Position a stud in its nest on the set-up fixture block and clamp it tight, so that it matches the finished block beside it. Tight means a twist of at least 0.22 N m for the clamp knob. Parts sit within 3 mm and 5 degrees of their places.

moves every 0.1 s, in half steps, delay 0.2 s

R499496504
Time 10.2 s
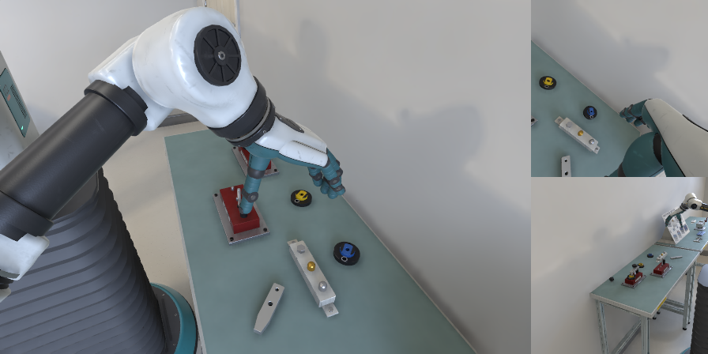C538 R506566330500600500591500543096t515488623i521606624m504606625r487607622l472604602e430549269

hold
Ri501500500r500489501l500498501
R501496503i502500500m501500500r500458494l502476507
Rm502500500r502436467l506446496
Rm502500500r503448447l507438468
Ri501500500r502475456l504461454
Rl502488462
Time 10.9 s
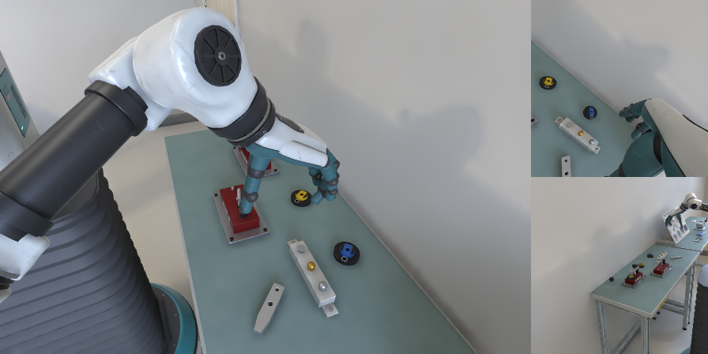C538 R507566330500600500591500543096t515488623i523605624m505606625r488551604l476564606e430549269

hold
Rr500501495l501500494
Rl500500498 B499505502
B495516508
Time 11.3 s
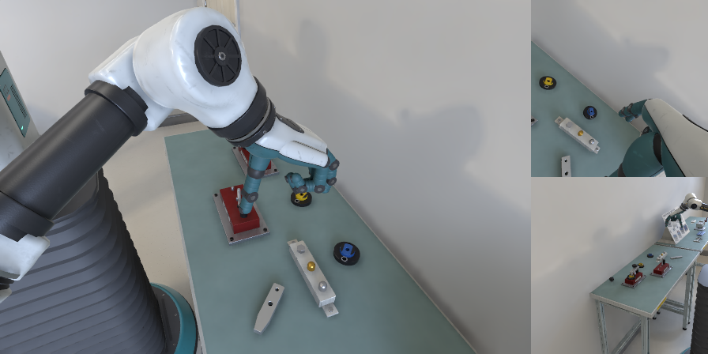C538 R507566330500600500591500543096t515488623i524605624m506606625r490539571l479539561e430549269

B490530516
B487539521
B487541522
B489536519
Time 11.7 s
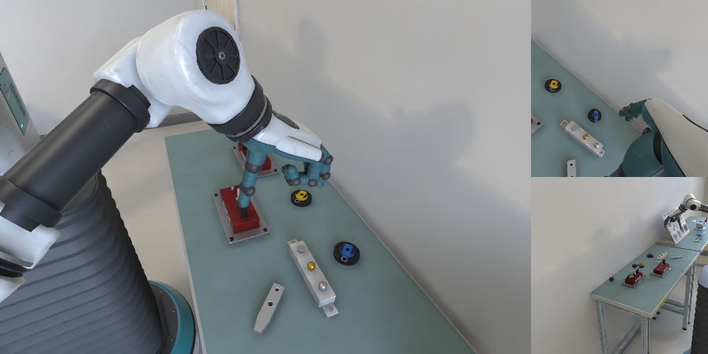C538 R503567340500600501589500545096t515488623i524605624m506606625r490540567l478539560e426549280

B493524513
hold
hold
hold
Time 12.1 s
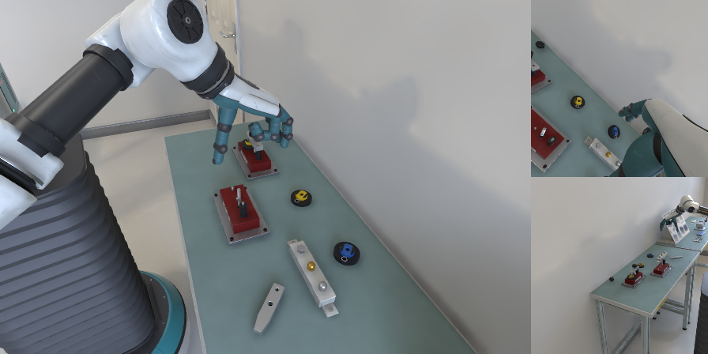C538 R493565360501600500587500550096t515488623i524605624m506606625r490540567l478539560e422549291

hold
hold
hold
hold
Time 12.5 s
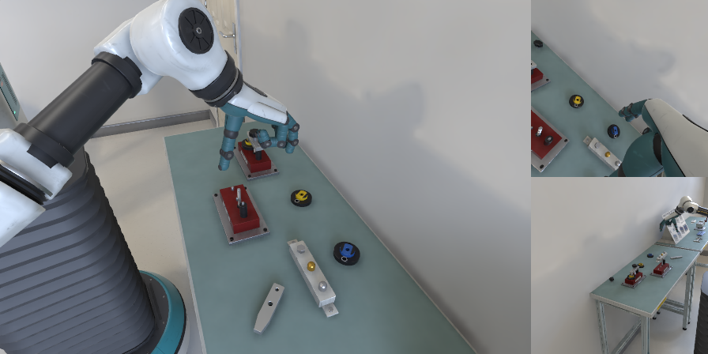C538 R495567357500600501587500549096t515488623i524605624m506606625r490540567l478539560e423549290

hold
hold
hold
hold
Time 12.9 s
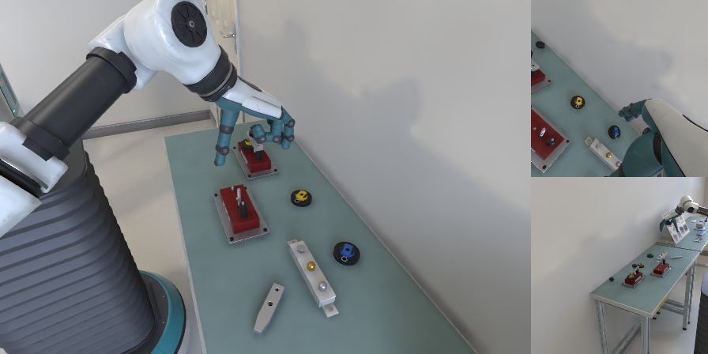C538 R495566358500600500587500549096t515488623i524605624m506606625r490540567l478539560e423549290

hold
R501494503498500499500
R506492499498500496500
R512490496497502493500
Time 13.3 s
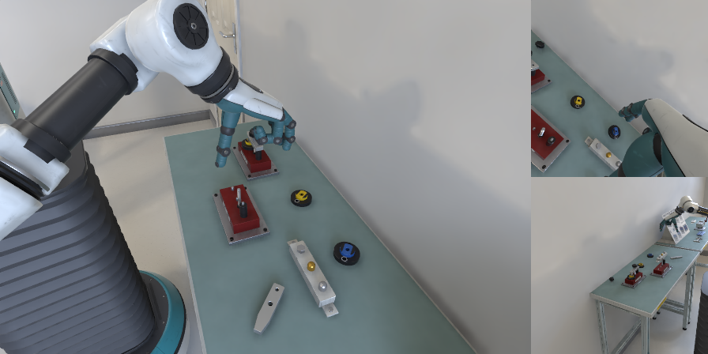C538 R495566358500600500587500549096t515488623i524605624m506606625r490540567l478539560e423549290

R519488493495502489500e496490495
R523486491493502486500e493484493
R527480489492502480500e495480497
R531478487488502478500e494486494
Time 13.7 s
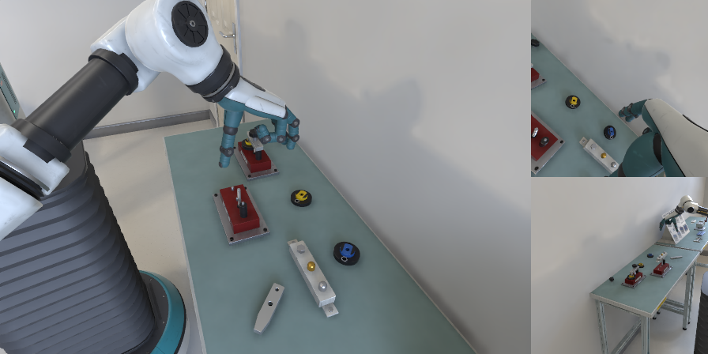C538 R497565356505600498587497549096t515488623i524605624m506606625r490540567l478539560e422547290

R536472483486502474500e493484496
R538464482484500470500e495480497
R539466485481498468500
R541452486478496464500
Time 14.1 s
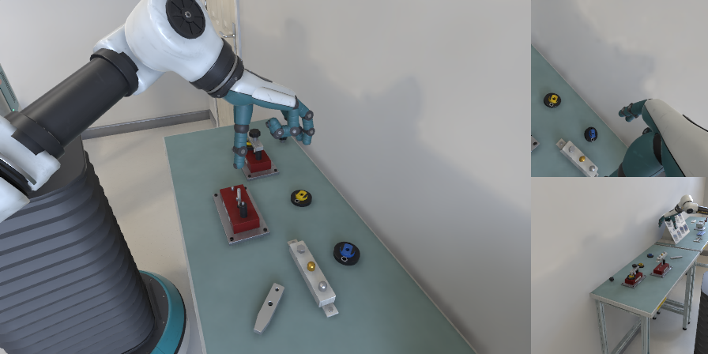C538 R504561352521597489587487548096t515488623i524605624m506606625r490540567l478539560e421543289

R538450490475492462500
R538446494472490459500
R536440500467488459500
R532438509464484457500
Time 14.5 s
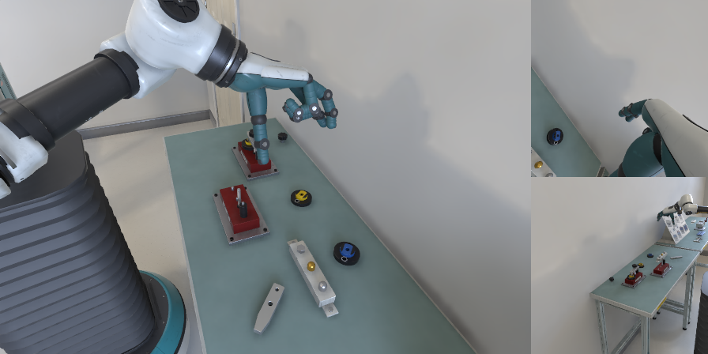C538 R513553348543587476580475555096t515488623i524605624m506606625r490540567l478539560e420536289

R526436522461478457500
R521438533457474457500
R515442546452470456500
R506448559450466457500
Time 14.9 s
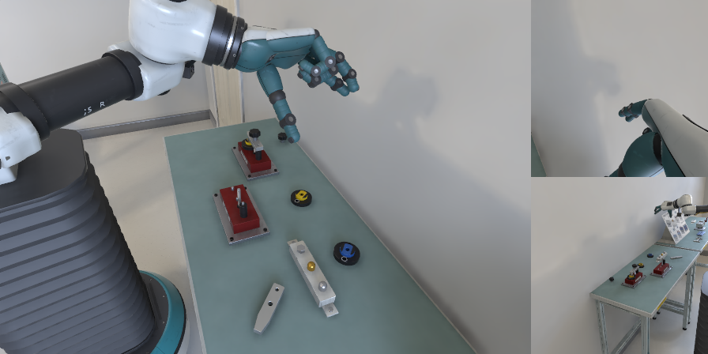C538 R520540350568563464565471570096t515488623i524605624m506606625r490540567l478539560e419527290

R499458574446462459500
R490470587442458461500
R482488596437456465500
R472504604433452467500
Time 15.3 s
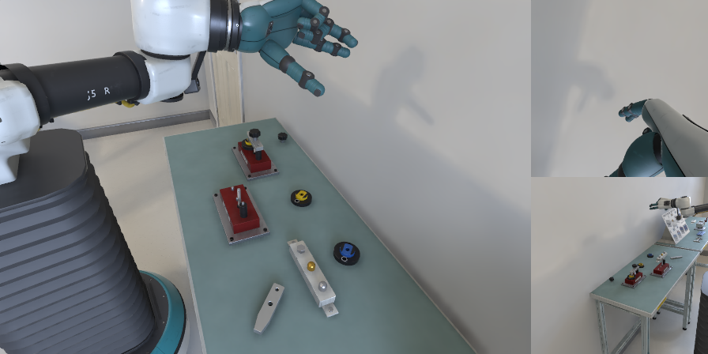C538 R522530362590528466539485591096t515488623i524605624m506606625r490540567l478539560e420518294

R462524607431448470500
R452544608428444474500
R444562602426442477500
R436576592426440482500
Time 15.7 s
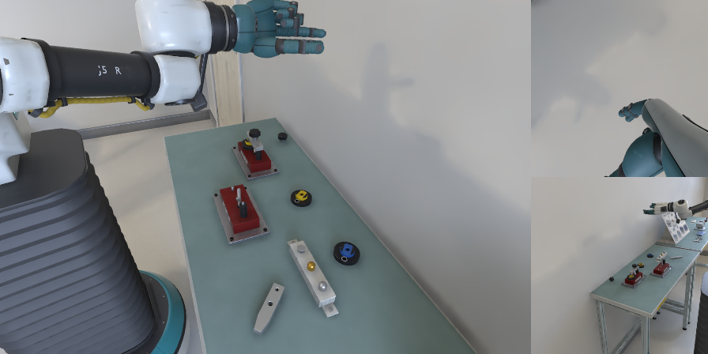C538 R517531383600497492508525596096t515488623i524605624m506606625r490540567l478539560e423510301

R429590578423440485500
R424600555421440488500
R423608533417442490500
R432610505416446492500
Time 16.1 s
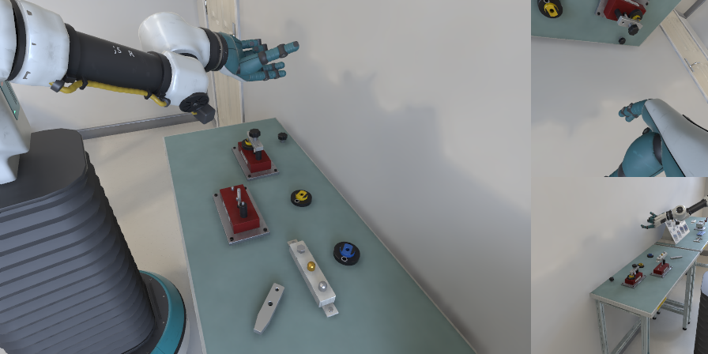C538 R505547401593492535480570569096t515488623i524605624m506606625r490540567l478539560e426503309

R440610479415450494500
R450604457415454494500
R463594437413460493500
R476582421415464491500
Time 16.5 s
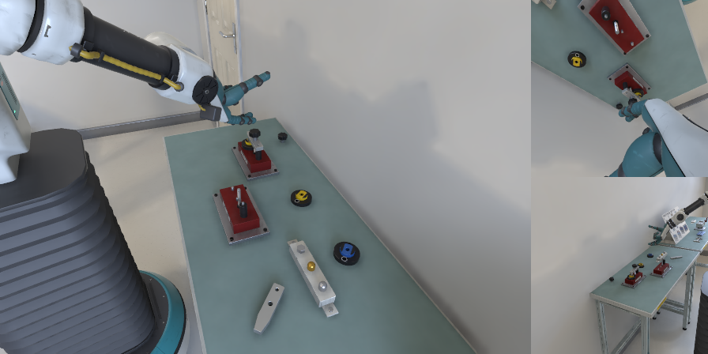C538 R492570403575517564469594511096t515488623i524605624m506606625r490540567l478539560e427498315

R488568410415468491500
R500552403416474489500
R511534401420478487500
R520520402422480487500
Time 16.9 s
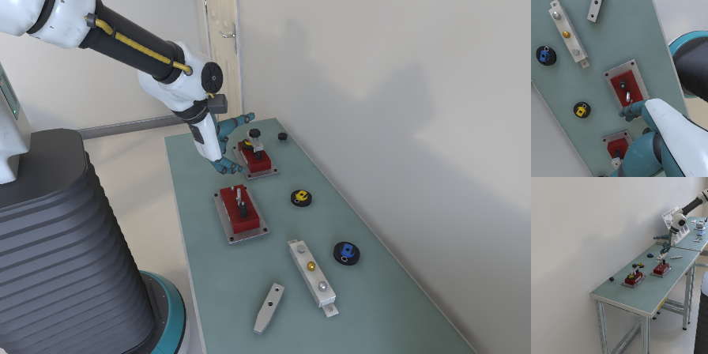C538 R487588386561550561479585452096t515488623i524605624m506606625r490540567l478539560e428494322

R525508406427482487500
R530496409430484487500
R533486419435486485500
R532478430440488486500
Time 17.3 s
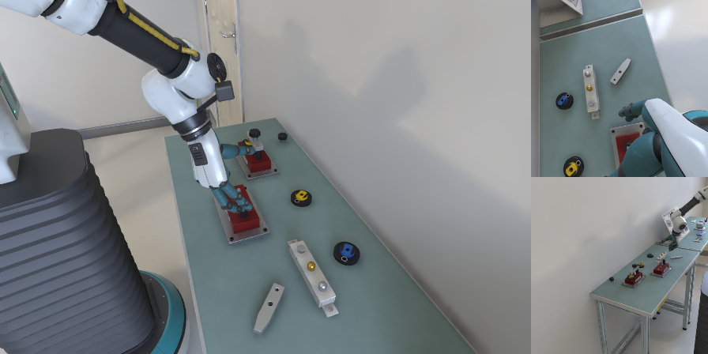C538 R491593366559571538495551414096t515488623i524605624m506606625r490540567l478539560e430492328

R530476441444490487500
R529472450450492488500
R526470457456492487500
R523470465462492489500
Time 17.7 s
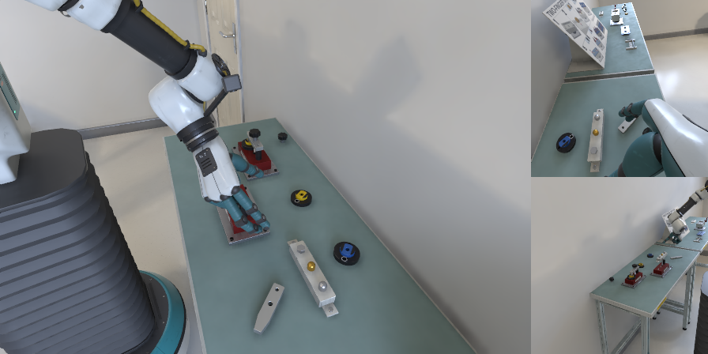C538 R498589351563576514506513401096t515488623i524605624m506606625r490540567l478539560e432492334

R518472473466494489500
R516474480472496491500
R512478486478496493500
R508484491484498494500
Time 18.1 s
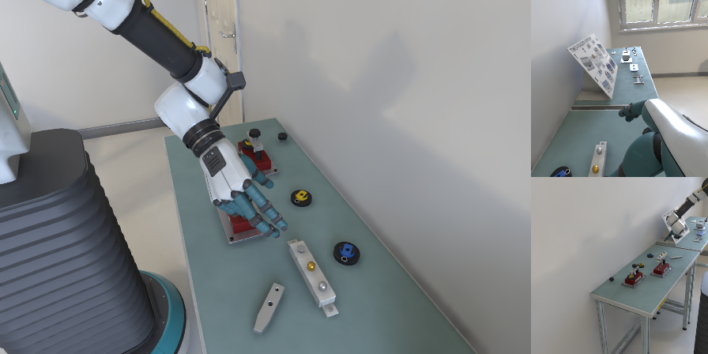C538 R503584344568574498511487401096t515488623i524605624m506606625r490540567l478539560e434492338

R503488495491498496500
hold
hold
hold
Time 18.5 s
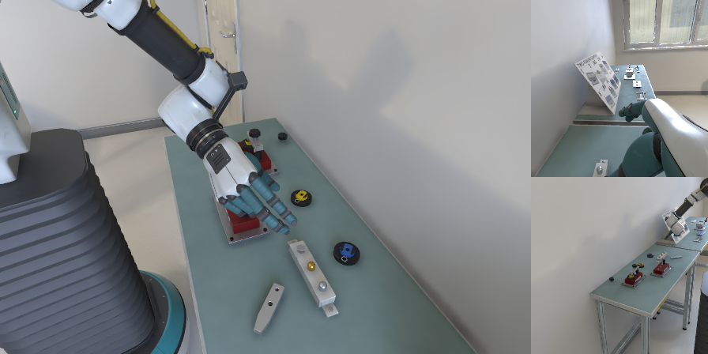C538 R505581342570571492512478403096t515488623i524605624m506606625r490540567l478539560e434492339

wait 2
R496494502
R493494503
hold
R496494502
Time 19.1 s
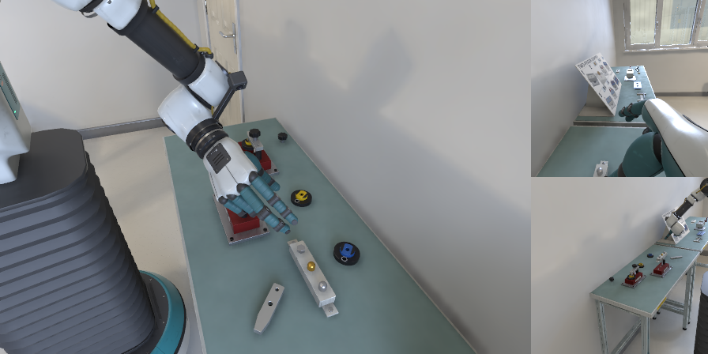C538 R505581342570571492512478403096t515488623i524605624m506606625r490540567l478539560e434492339

hold
hold
hold
hold
hold
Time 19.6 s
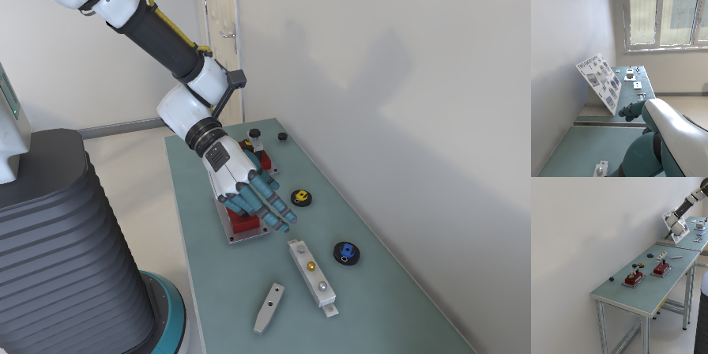C538 R505581342570571493512478403096t515488623i524605624m506606625r490540567l478539560e434492339

hold
R497498501501502498500
R496504502510502499500
R495514504525506502500
R496526509544510503500
R498534518563514503500
R500534529577516501500
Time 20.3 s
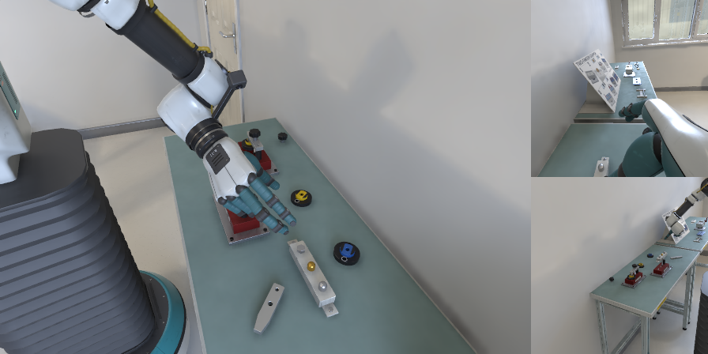C538 R505583343570572498510488401096t515488623i524605624m506606625r490540567l478539560e433493335

R501528542585516499500
R504518551588516498500
R508506553583516498500
R509494547572514497500
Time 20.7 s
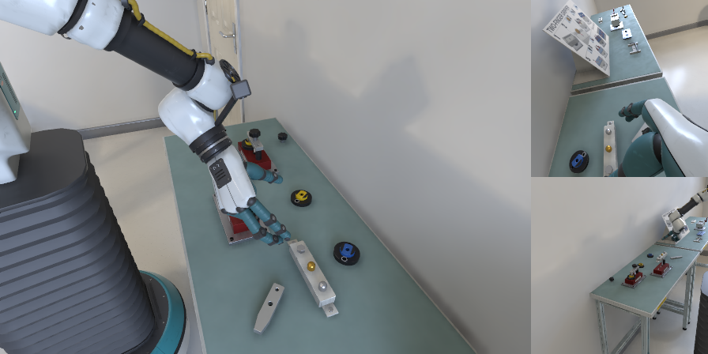C538 R506590350571565526499538408096t515488623i524605624m506606625r490540567l478539560e431500318

R508490539554510498500
R503490524533506498500
R501494513
hold
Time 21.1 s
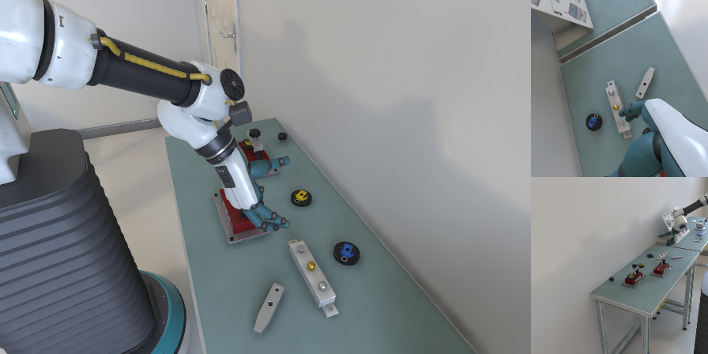C538 R508589359576547545493574433096t515488623i524605624m506606625r490540567l478539560e428506309

R498498503500498500500
R497496501
hold
R497496501
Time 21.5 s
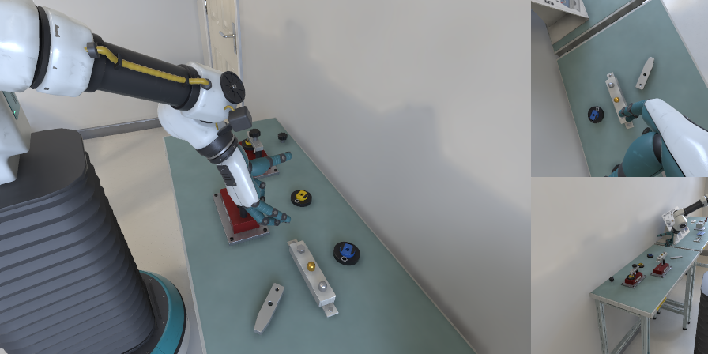C538 R508589360576546546493577436096t515488623i524605624m506606625r490540567l478539560e428507308

R499496504507504500500
R504494512517508499500
R509492518532512499500
R515486524544516498500
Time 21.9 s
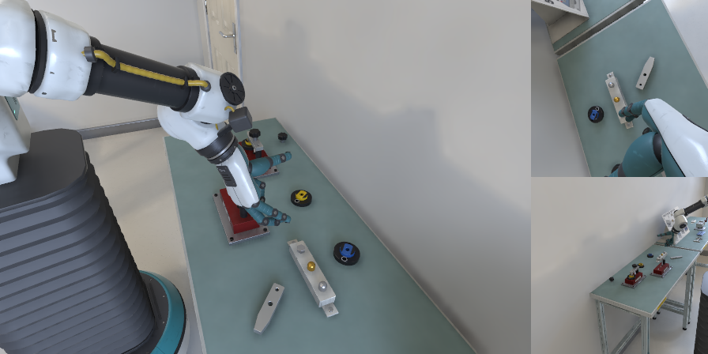C538 R508589360577544547492578438096t515488623i524605624m506606625r490540567l478539560e428508307

R520480528559520498500
R528470531570526499500
R534460528582530500500
R543448519592536499500
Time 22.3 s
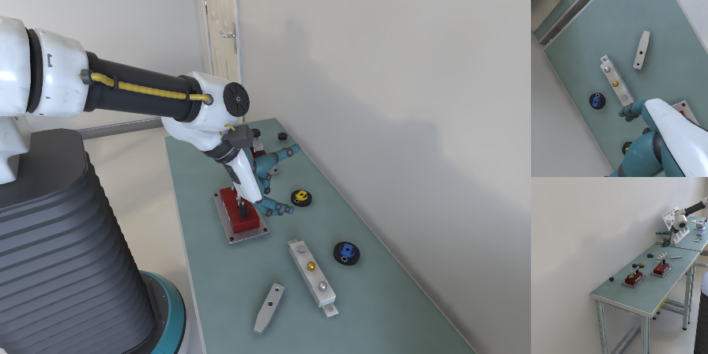C538 R512586365583528549487594468096t515488623i524605624m506606625r490540567l478539560e427514302

R550438507600540497500
R558430488609544496500
R563426467614546495500
R565426442619550495500
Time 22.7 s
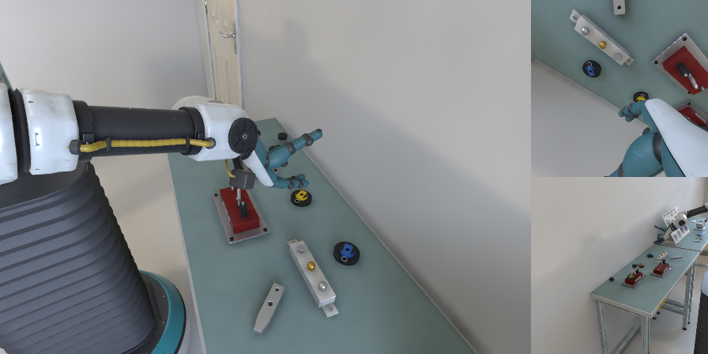C538 R522575367594499534489594532096t515488623i524605624m506606625r490540567l478539560e425527295

R563434417619552495500
R557446394620552494500
R548464374618554492500e480614484
R538484360612554491500e482606495
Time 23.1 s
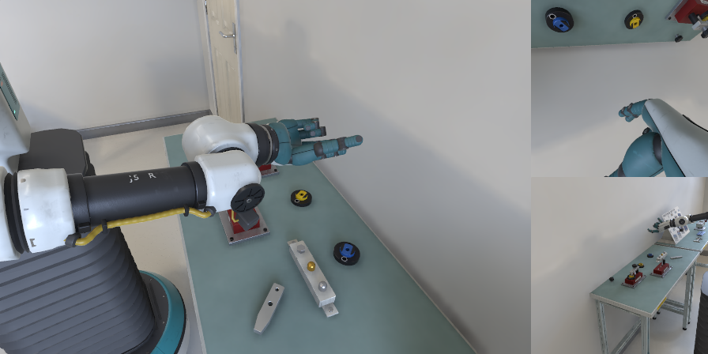C538 R536561352599484493513543589096t515488623i524605624m506606625r490540567l478539560e422544290

R527504355603554490500e484594502
R514526357596552490500e487594506
R502542367587550488500e485584512
R492552382576546491500e488574514
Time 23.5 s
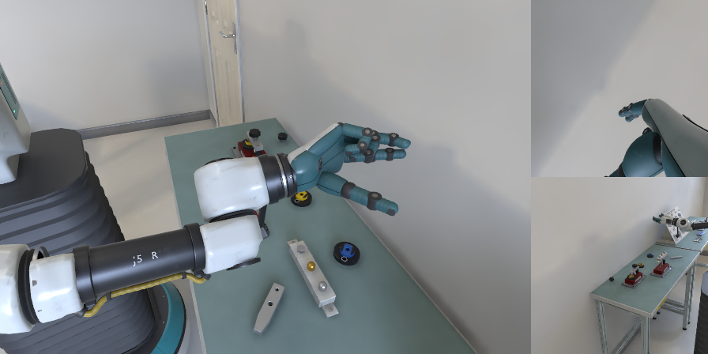C538 R543560323588500452547473584096t515488623i524605624m506606625r490540567l478539560e419562289

R487558397563542492500
R482554416553536492500
R481548435541530493500
R484536456529522496500
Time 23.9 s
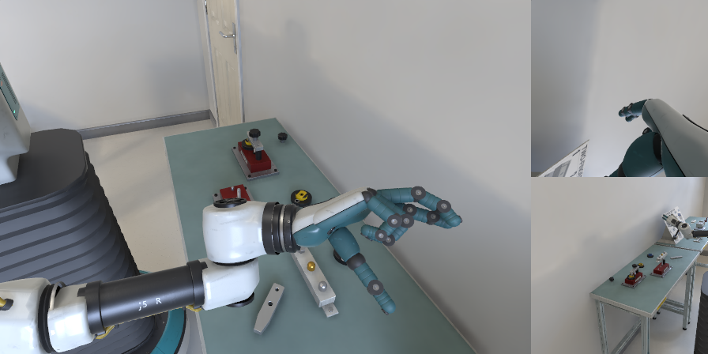C538 R541572300571524434563436545096t515488623i524605624m506606625r490540567l478539560e417574292

R488522475517514499500
hold
R496498499
hold
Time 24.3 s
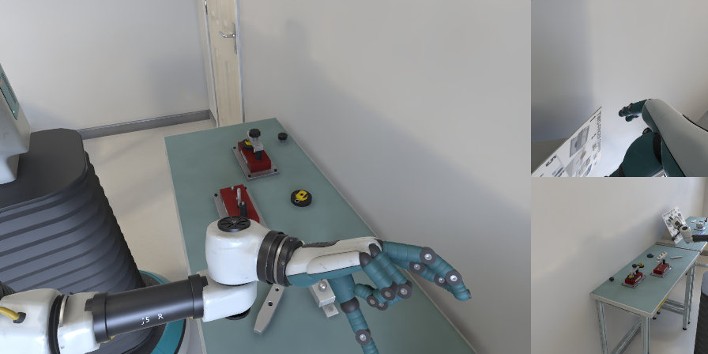C538 R538579291563535430566429524096t515488623i524605624m506606625r490540567l478539560e416577293

hold
R495500518503504502500t500510501i500492501m500489500
R493506539508508506500t500512501m500488500
R492512567515512510500t500508501i500493501
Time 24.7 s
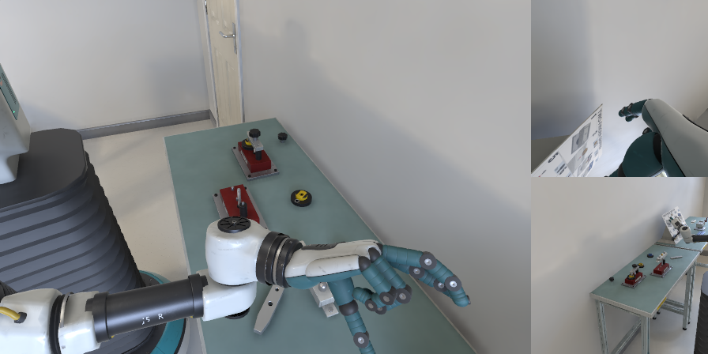C538 R538579292562536430567429522096t515490624i524604625m506604625r490540567l478539560e416579294

R489516584519516515500m501500500
R488520600524520518500t500507501i500495500m500497500r500500499l501500499
R487522609525520519500t500501500i500497500m500499500l501500500
R486522611525520519500t500506501i500499500m500496500l500500499
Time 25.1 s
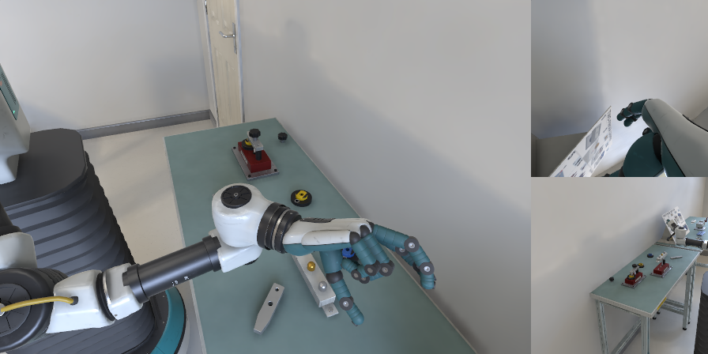C538 R536584306550550429574433506082t515499625i524596626m507596625r490540566l479539560e421597312

R486524611527520518500t500498500i500501500m500501500l500500501
R484526610529522517500m500501500
R485526608530522516500t500497499
R484526607530522516500
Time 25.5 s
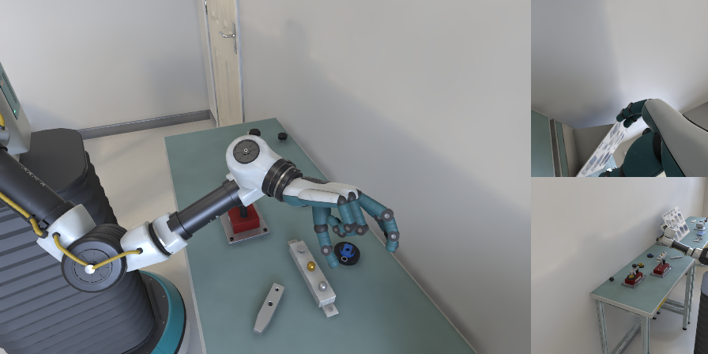C538 R534590328534568435581444484078t515501625i524594626m506594625r490540566l479539560e429606341

R484526607530522513500
R484528607531522511500
R485528605531520511500
R483528604531520511500
